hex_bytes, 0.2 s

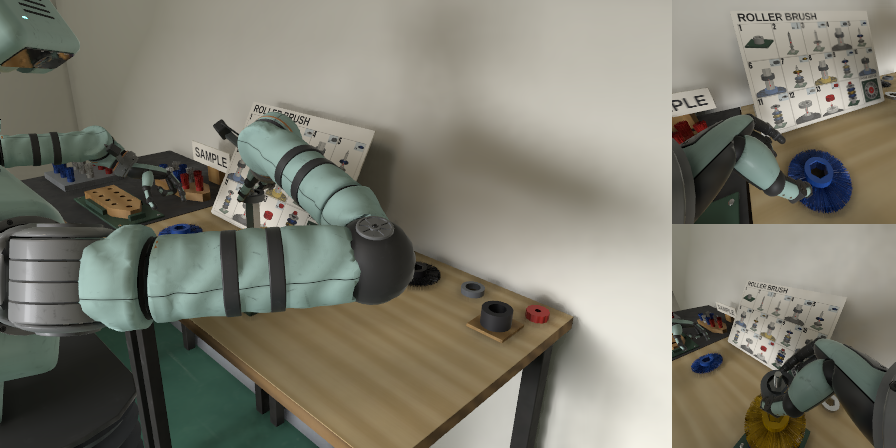R -145 335 921, -55 76 34, 54 0 84, 25, tips 13 13 104, 13 62 105, 6 37 53. L -390 467 1220, 44 77 -47, -73 0 -68, 41, tips 12 -3 104, 13 -76 105, 5 -36 62. Base. Camera 537, 0 39 92, 100 0 0

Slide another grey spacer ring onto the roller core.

7E5803820800800800E268008008008008008008008008008018008218008008007E7800800800800800800800800800800800800
